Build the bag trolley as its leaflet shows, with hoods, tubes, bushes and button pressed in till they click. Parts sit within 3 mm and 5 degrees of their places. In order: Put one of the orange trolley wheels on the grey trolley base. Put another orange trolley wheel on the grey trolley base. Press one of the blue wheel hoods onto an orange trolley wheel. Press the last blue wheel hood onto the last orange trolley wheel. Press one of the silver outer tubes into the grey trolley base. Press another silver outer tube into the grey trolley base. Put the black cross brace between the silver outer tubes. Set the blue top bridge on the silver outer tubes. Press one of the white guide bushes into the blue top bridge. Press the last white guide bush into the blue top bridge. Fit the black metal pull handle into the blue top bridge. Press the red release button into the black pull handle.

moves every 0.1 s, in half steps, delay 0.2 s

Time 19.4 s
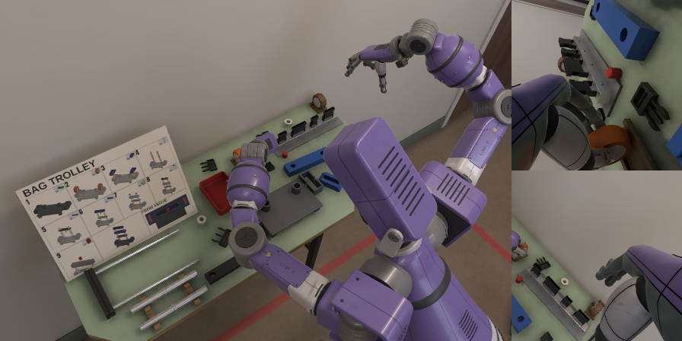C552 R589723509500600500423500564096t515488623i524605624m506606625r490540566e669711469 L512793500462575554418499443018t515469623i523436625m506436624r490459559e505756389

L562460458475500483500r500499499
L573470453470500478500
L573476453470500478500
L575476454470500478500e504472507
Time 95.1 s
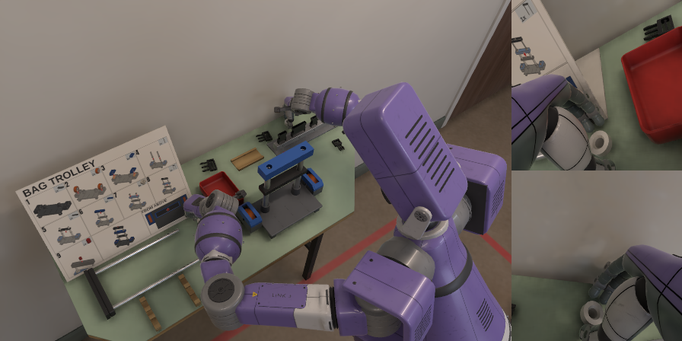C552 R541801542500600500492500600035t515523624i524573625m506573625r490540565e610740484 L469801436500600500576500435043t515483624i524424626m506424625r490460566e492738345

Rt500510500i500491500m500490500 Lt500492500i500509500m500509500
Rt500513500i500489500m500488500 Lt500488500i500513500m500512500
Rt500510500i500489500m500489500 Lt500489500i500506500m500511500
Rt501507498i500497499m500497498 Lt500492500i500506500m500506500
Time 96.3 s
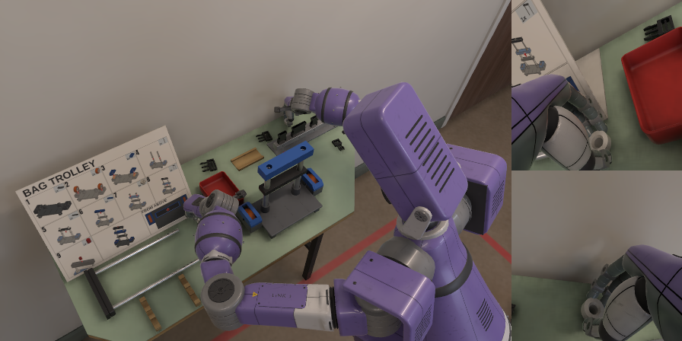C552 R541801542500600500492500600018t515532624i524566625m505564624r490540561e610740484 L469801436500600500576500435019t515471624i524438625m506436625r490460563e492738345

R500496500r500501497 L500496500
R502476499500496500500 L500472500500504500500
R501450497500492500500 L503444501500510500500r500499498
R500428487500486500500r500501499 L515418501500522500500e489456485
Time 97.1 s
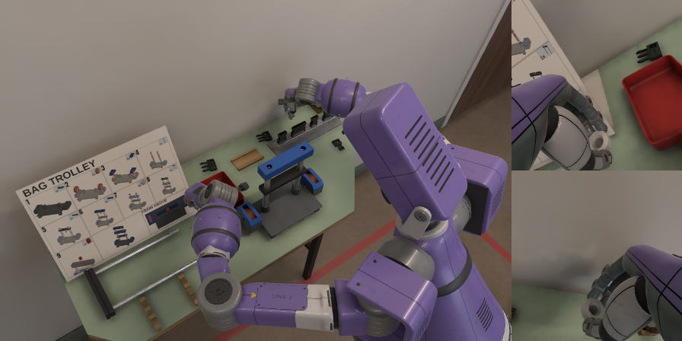C552 R541787539500600500482500598018t515532624i523566625m505564624r490542556e616734486 L472785436500600501565501424020t515471624i523437625m507436625r490459557e490730342

R507458411497472499500 L552402510500538500500t503472489i498514495m499514494
R505464406498474501500 L551404508500538500500r500499499e499456504
R504466404498474501500 L551408506499538498500t503473490e501456508
R505464399497472499500t502527489m501487495r500501500 L558410510499540498500e502460512
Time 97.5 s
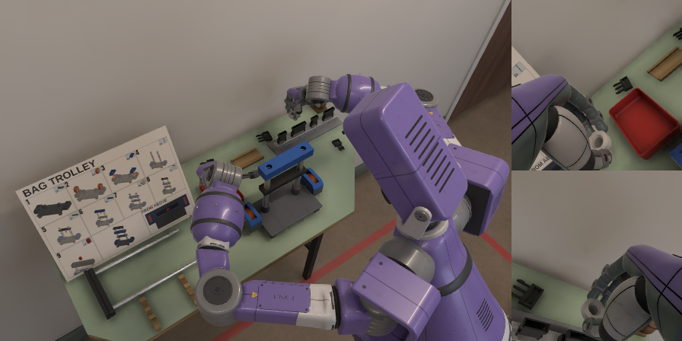C552 R542774523500600501463499593018t515532624i523566625m505564624r490543556e626730488 L482763438499600500541501409019t515471623i524438625m506436625r490458556e489721341

R505466399497474499500 L568420513499538498500t502475490i497513495m500514494
R505468408497476499500 L575432517499538498500
R505472412497476499500e507486502 L587442520500538500500t502479492i497511496m500512495
R504478429497480499500 L592456522500536500500t503477492
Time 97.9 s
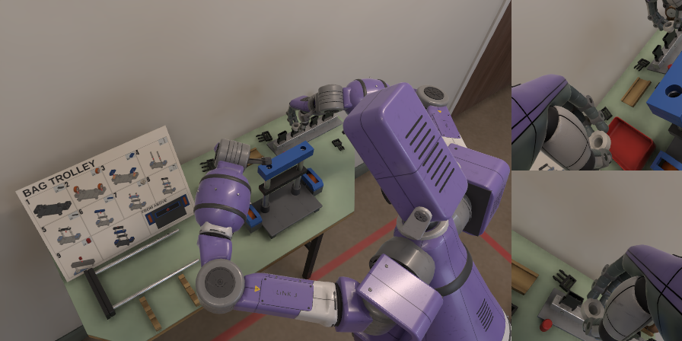C552 R543767502500600501446499584019t515532624i523566625m507564625r490543556e632727488 L494744440500600500514500401018t515471624i525438625m505436625r490457556e489713344

R502484449500486500500 L589472521499534498500t502483495i498508497m500509496
R500492475500492500500 L561504513499522498500
R499498492 L527530504500510500500
L506528500t502481494e498506494
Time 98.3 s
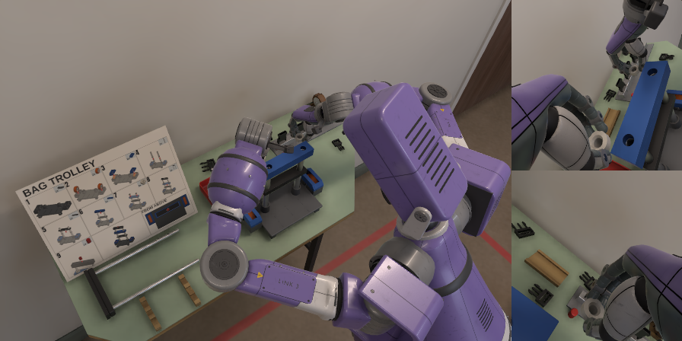C552 R544762487500600500435500576019t514532624i524566625m507565625r490544556e633725489 L511735444500600500489500401019t515471623i524438625m506436625r490457556e491709352

Le499502498
hold
L500500500499500498500
hold
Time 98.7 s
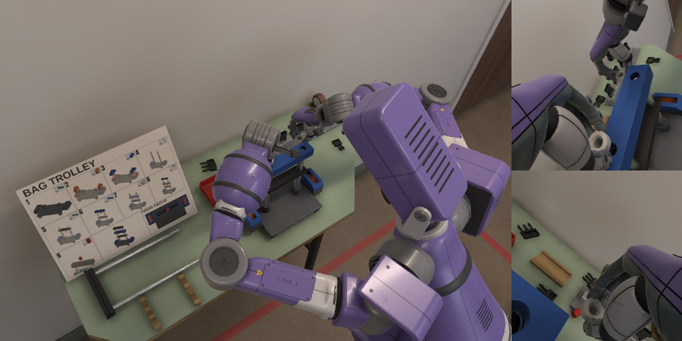C552 R544761485500600500433500574019t514532624i524566625m507565625r490544556e632725489 L517738445499600500482500402019t515472624i524438625m506436625r490457556e491710353

hold
hold
L502502499501500502500
L504502499
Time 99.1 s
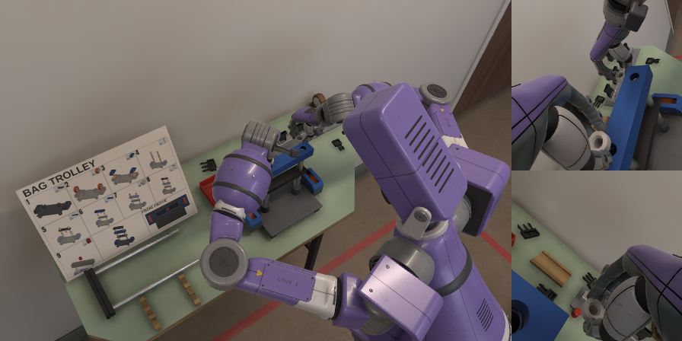C552 R544761485500600500433500574019t514532624i524566625m507565625r490544556e632725489 L517738445500600500482500402019t515472624i524438625m506436625r490457556e491711353

L503504497501500502500
L503504497501500502500
L504506499
L502508499
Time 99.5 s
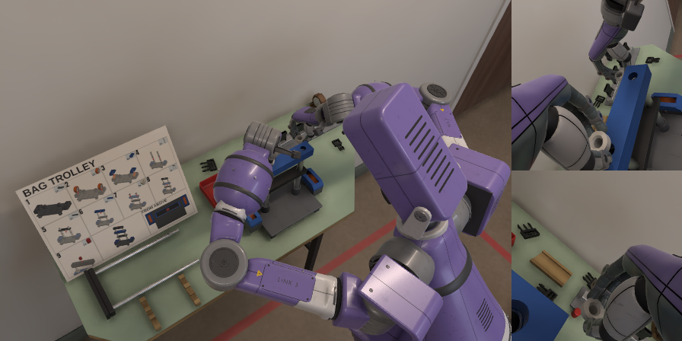C552 R544761485500600500433500574019t514532624i524566625m507565625r490544556e632725489 L518739445499600500482500402019t515472624i524438625m506436625r490457556e491711353

L500510500
L500508500
L500508500
L500510500
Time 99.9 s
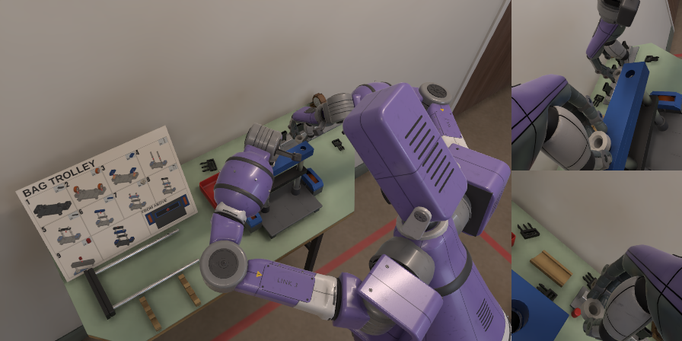C552 R544761485500600500433500574019t514532624i524566625m507565625r490544556e632725489 L518741444499600500482500402019t515472624i524438625m506436625r490457556e491712352

L500510500
Rt504526490 L502508499
L500500500t503479493i499509497m500510496
Lt503477492
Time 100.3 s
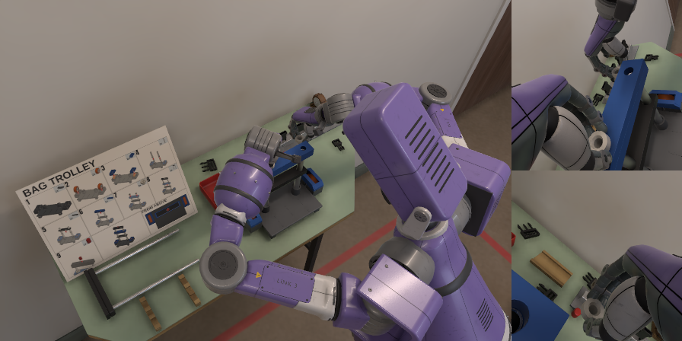C552 R544761485500600500433500574019t514532624i524566625m507565625r490544556e632725489 L518742444499600501482500402019t515472624i524438625m506436625r490457556e491713352

Li498510497m500511495
hold
hold
hold
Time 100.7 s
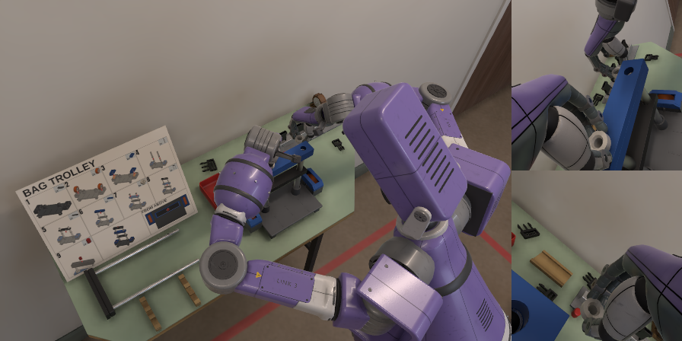C552 R544761485500600500433500574019t515531624i524566625m507564625r490544556e632725489 L518742444499600500482500402019t515471623i524438625m506436625r490457556e491713352

L502500499t502483495i499508498m499508497
L502498499t501494498i500503499m500503499
L500496500t500501500i500499500m500499500
L500494500t500501500i500499500
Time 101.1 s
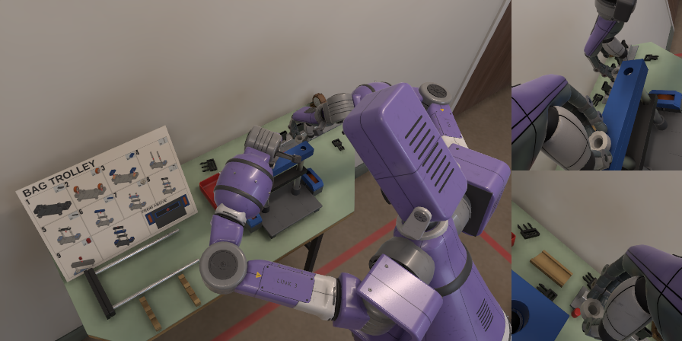C552 R544761485500600500433500574019t515531624i524566625m507564625r490544556e632725489 L518742444499600500482500402019t515471624i523438625m506436625r490457556e491713352

L500488500t500501500i500498500m500498500
L500482500t500502500i500498500m500498500
L499482496t500505500i500494500m500495500r500501502
L497488491i500494500m500495500r500501505
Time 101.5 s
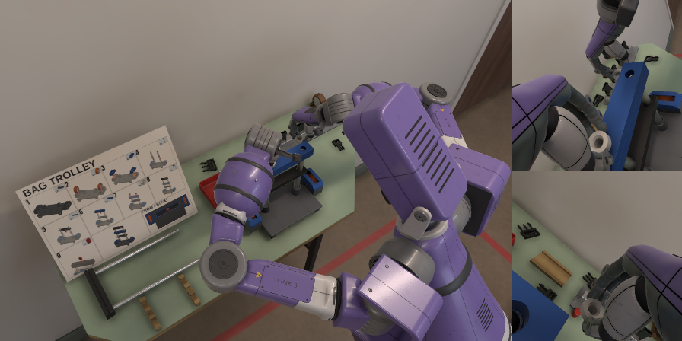C552 R544761485500600500433500574019t515531624i524566625m507564625r490544556e632725489 L518740444499600501482500402024t515474624i524436625m506434625r490457556e491712352

L494494483t500503500r500503506
L493498479r500502507
L494500483i500499500r500501505
L498504488r500500504
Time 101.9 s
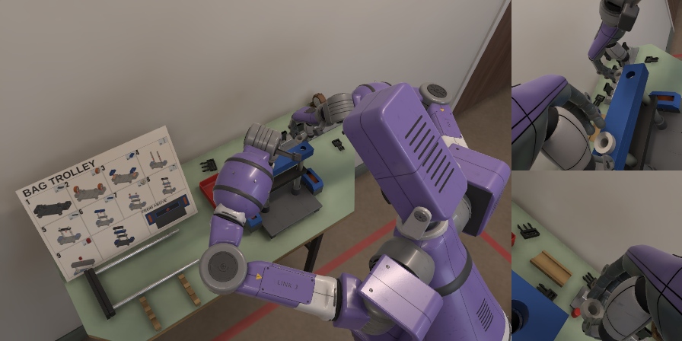C552 R544761485500600500433500574019t515531624i524566625m507564625r490544556e632725489 L518738442499600501482500402034t515478624i524430625m506429625r490459561e491711351

L499508496t500500501
L500512500
L500512500
L500508500
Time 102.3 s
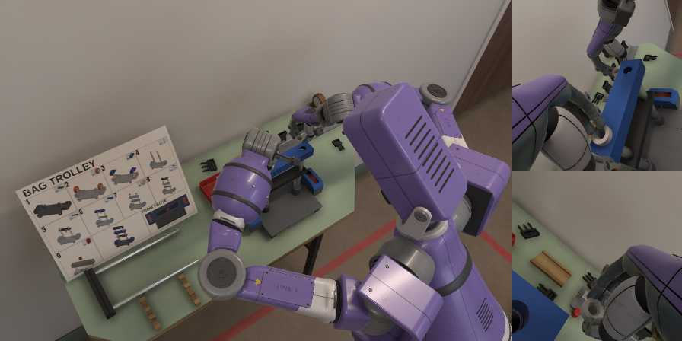C552 R544761485500600500433500574019t515531624i524566625m507564625r490544556e632725489 L517739440499600501482500402035t515478624i524429625m506429625r490460566e490712348

L498506501
L498508501
hold
L499504498
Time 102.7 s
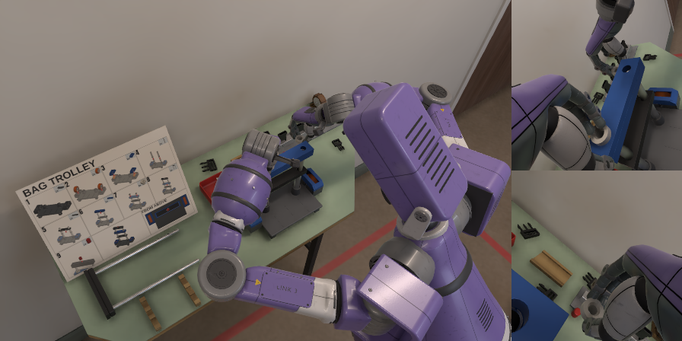C552 R544761485500600500433500574019t515531624i524566625m507564625r490544556e632725489 L517740440499600501482501402034t515478625i524429625m506429625r490460566e490712348

L499496498i499499501
Rt502527489i498484494m498488495 L500488500
L500488500
hold
Li501500500
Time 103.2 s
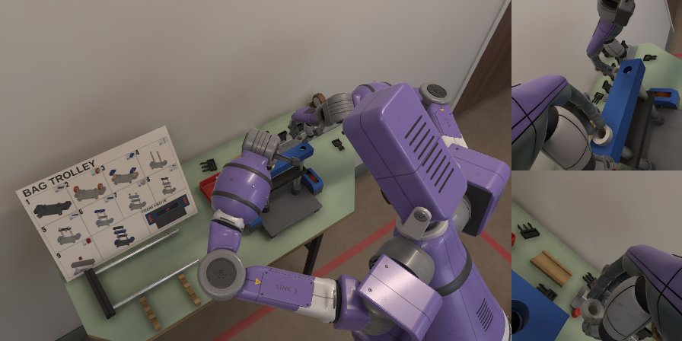C552 R544761485500600500433500574018t515531624i524566625m506564625r490544556e632725489 L517739440499600501482500402035t515478625i523428626m506429625r490460566e490712348

hold
R500496500500498500500 L498498501500498500500t500502500i500498500m500497501
R502476499500490500500 L492484496500494500500t500505500i500495500m500495501
R501454497500478500500 L482474489499486498500m500495500
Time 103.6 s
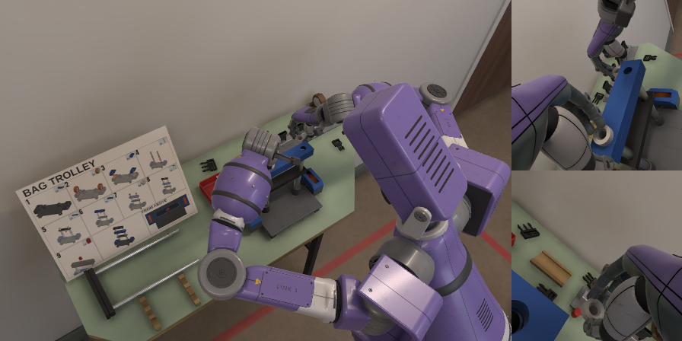C552 R544761485500600500433500574018t514532624i524566625m505564625r490544556e632725489 L517738440499600500482500402035t515478625i524428626m506429625r490460566e490712348

R501436491500470500500 L462486475501476496500
R499428484500466500500 L446506463501468496500e495500447
R497426472500464500500 L438520457501464496500e496504438
R495432460500464500500 L440526459501464496500
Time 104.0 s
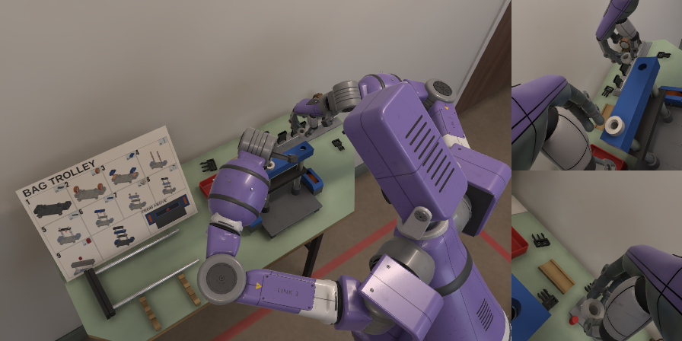C552 R544750484500600501421500561018t514532624i524566625m505564625r490544556e634722489 L511735436501600501495501400044t515483625i524424626m506423625r490460566e490710345

R495448447498464501500 L441528461500464494500
R498464435497462499500 L439530463502464493500
R497472427500462500500 L439530461503464495500
R496484430500468500500 L440530459503464495500
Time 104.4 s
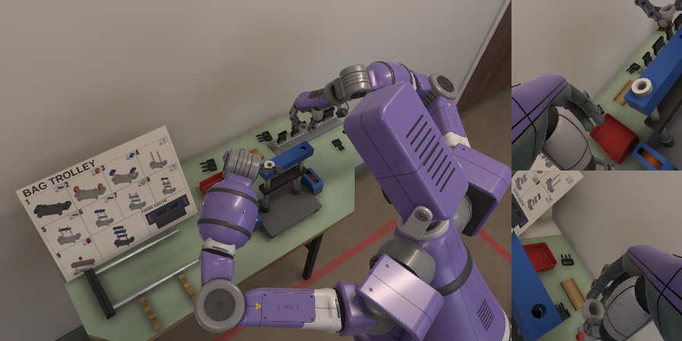C552 R543738476500600501409500541018t514532624i524566625m505564625r490544556e633717489 L500740428504600502519501402045t515483625i524423626m506423625r490460566e489712332

R495508453500480500500 L439528457503462495500
R498530480497490499500 L441528456503462497500
R501526496 L444528459501464497500
L443528460503464497500e509504463
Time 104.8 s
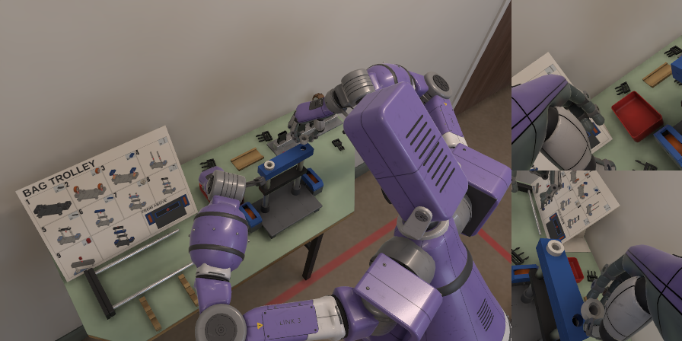C552 R542737462500600501402500518018t514532624i524566625m505564625r490544556e629716489 L485747418508600506549502413045t515483625i524423626m506423625r490460566e490716322

Re504494501 L439528457503464497500
L441528456503464497500
L439530457505464496500
L438532457505462496500
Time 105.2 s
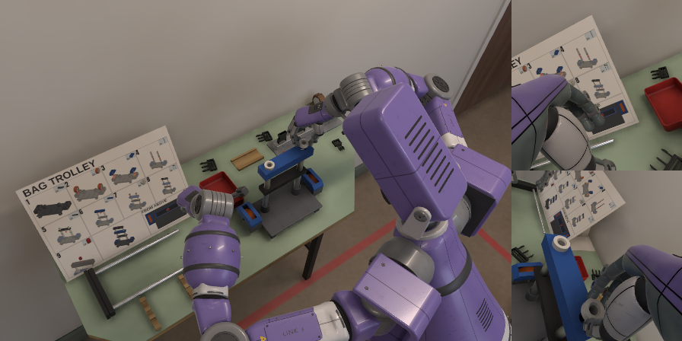C552 R543739462500600500402500518018t514532624i524566625m505564625r490544556e630718489 L472753409508599511571502429045t515483625i524423626m506423625r490460566e492718313

L440528459504464499500
L444528459504464499500
L444528457506464498500
L442528458506464500500
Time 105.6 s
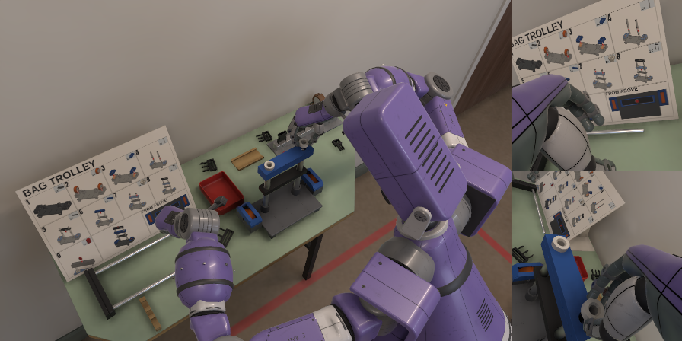C552 R543739462500600500402500518018t514532624i524566625m505564625r490544556e630717489 L459760400507598516587502452045t515483625i524423626m506423625r490460566e494720308

L440530459504462501500
Ri497483494 L441532461504462501500
L441532461506464500500
L440530459506464500500e500502500
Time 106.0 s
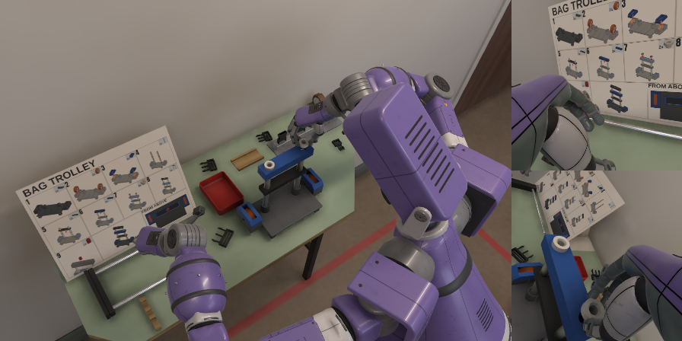C552 R543739462500600500402500518018t514532624i524566625m505564625r490544556e630717489 L446766392502598522597503478045t515483625i524423626m506423625r490460566e496723305

L440528459504462501500
L440526459505462503500
L444530459505464503500
L446530459505464503500
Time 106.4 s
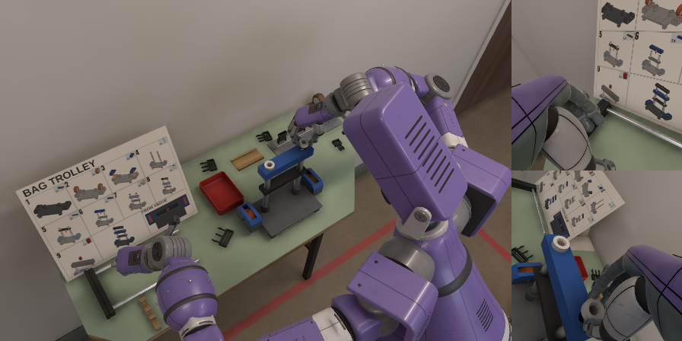C552 R543739462500600500402500518018t514532624i523566625m505564625r490544556e630717489 L432773383496597526600503506045t515483625i524423626m506423625r490460566e496724305

L444530459505464503500
L444534464505464503500
L445538468505464503500
L451542474503466503500
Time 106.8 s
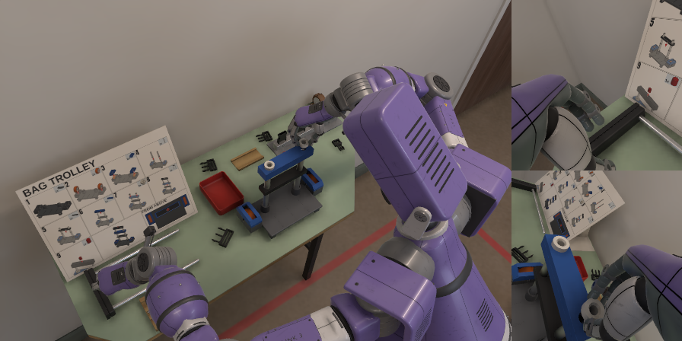C552 R543739462500600500402500518018t514532624i523566625m505564625r490544556e630717489 L421778375489595528596503529045t515483625i524423626m506423625r490460566e495727307

L463540485501470504500
L479534494501478504500
L492518501e497502516
L498506501501498502500
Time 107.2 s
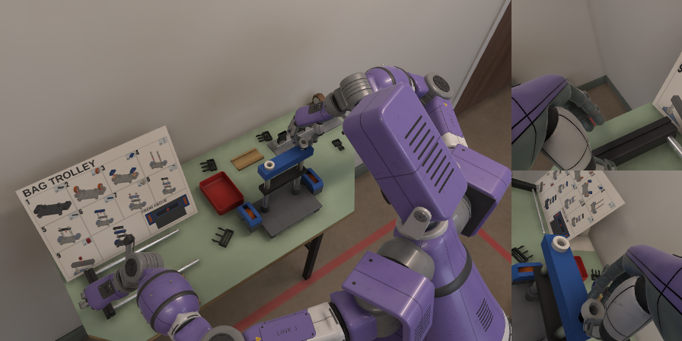C552 R542739462500600500402500518018t514532624i523566625m505564625r490544556e630717489 L410788370479594526584503554045t515483625i524423626m506423625r490460566e493732315

L500500500
hold
hold
R500502500501500502500t505526490
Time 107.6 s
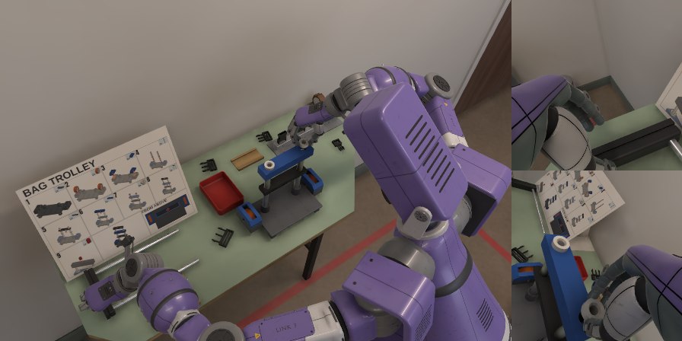C552 R543739462500600500402500518018t514532624i523566625m505564625r490544556e630717489 L409789370478594526583504556045t515483625i524423626m506423625r490460566e493732317

R502502499499500503500
R504504499
R503504501496502501500
R501506502
R500508500
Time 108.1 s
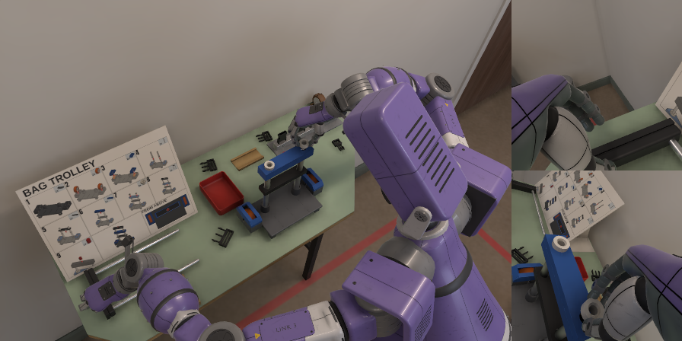C552 R543739462499600499402499518018t515531624i523566625m505563625r490544556e631717489 L409789370478594526583504556045t515483625i524423626m506423625r490460566e493732317

R500508500t502527490m501489496
R500508500
R500510500
R500510500
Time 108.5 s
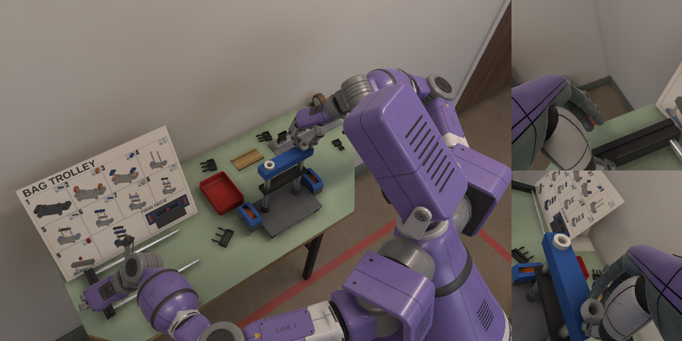C552 R543741462499600498402499519018t515531624i523566625m505563625r490544556e632718489 L409789370478594526583504556045t515483625i524423626m506423625r490460566e493732317

R500510500
R502510499
R500500500
hold
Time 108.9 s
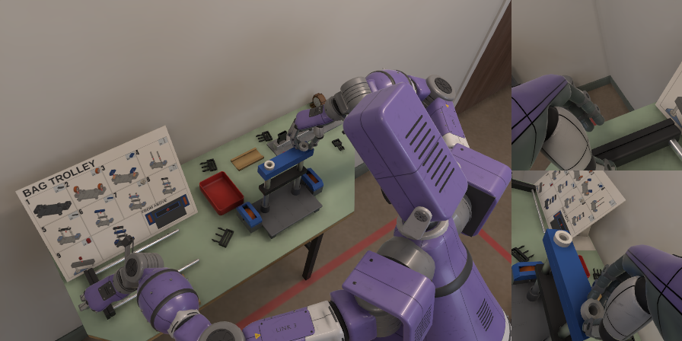C552 R543742462498600498402499519018t514531624i523566625m506564625r490544556e632719489 L409789370478594526583504556045t515483625i524423626m506423625r490460566e493732317

hold
hold
hold
R500500500
Rt501514496i499491498m500494498
